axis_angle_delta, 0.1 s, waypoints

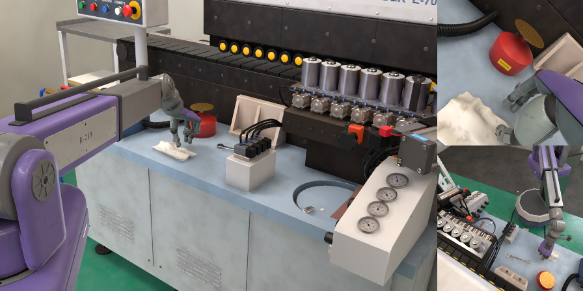R 348 776 66, -2 -2 -100, 72 69 -3, 28, tips 15 26 122, 23 69 123, 7 69 123, -8 31 76, -18 31 69. Camera 297 -590 669, 11 90 -41, 99 -11 2

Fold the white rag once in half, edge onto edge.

position: -0.5 0.3 -1.3; rotation: -0.05 -0.20 -0.98 2.6; thumb: 0.0 0.0 0.0; index: 0.0 0.0 0.0; middle: 0.0 0.0 0.0; ring: 0.0 0.1 0.2; little: 0.1 0.0 0.1
